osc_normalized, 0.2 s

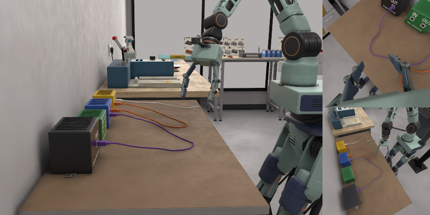R 438 121 1019, 28 40 -87, 86 -51 4, 90. Base. Camera 607 1280 1244, -4 -97 -23, -100 4 0

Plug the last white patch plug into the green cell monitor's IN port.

[-0.024, -0.302, 0.004, 0.007, 0.002, -0.149, -0.30, 0.000, 0.000, 0.000]
